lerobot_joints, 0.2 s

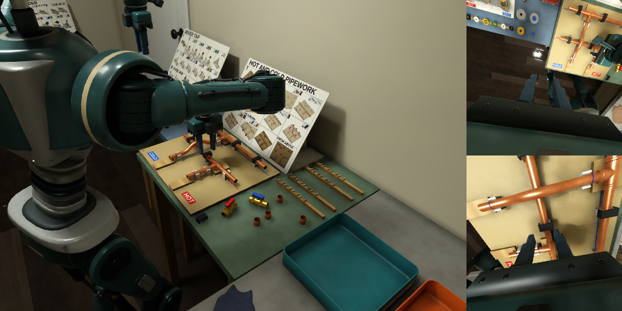R joints 80 29 -105 99 79 -75 6, 425 -106 72, -2 -4 -100, 92 -40 0, 37. L joints 130 34 -117 99 -58 84 32, 444 151 363, 0 0 -100, -40 -92 0, 30. Torso joints 470. Base. Camera -301 -658 683, 70 43 -58, 53 -85 1
{"right_j1.pos": 80.4, "right_j2.pos": 29.3, "right_j3.pos": -104.7, "right_j4.pos": 99.0, "right_j5.pos": 78.6, "right_j6.pos": -74.8, "right_j7.pos": 5.9, "right_grip.pos": 34, "left_j1.pos": 130.4, "left_j2.pos": 34.0, "left_j3.pos": -116.8, "left_j4.pos": 99.0, "left_j5.pos": -58.0, "left_j6.pos": 84.0, "left_j7.pos": 31.8, "left_grip.pos": 28, "t1.pos": 470.3, "forward.pos": 0.0, "left.pos": 0.0, "turn_left.pos": 0.0}

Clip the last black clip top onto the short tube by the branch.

{"right_j1.pos": 83.3, "right_j2.pos": 30.1, "right_j3.pos": -107.0, "right_j4.pos": 104.1, "right_j5.pos": 80.3, "right_j6.pos": -79.8, "right_j7.pos": 9.2, "right_grip.pos": 34, "left_j1.pos": 130.5, "left_j2.pos": 34.0, "left_j3.pos": -116.8, "left_j4.pos": 98.9, "left_j5.pos": -58.0, "left_j6.pos": 84.1, "left_j7.pos": 31.8, "left_grip.pos": 28, "t1.pos": 469.6, "forward.pos": 0.0, "left.pos": 0.0, "turn_left.pos": 0.0}
